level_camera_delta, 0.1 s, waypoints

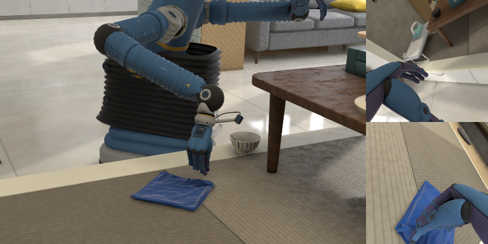R 78 692 1558, 6 99 12, -43 14 -89, 17, tips 11 4 143, 17 34 139, 7 37 66, -9 36 58. L 551 323 2447, 0 100 0, -94 0 33, 116, tips 15 27 139, 23 -111 142, 6 -111 142, -10 -112 137. Camera 749, 1 32 95, 100 -2 0

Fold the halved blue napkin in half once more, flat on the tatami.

R494496502499500501492t503515501i498522503m500498511r500497509 L500500500500500500500
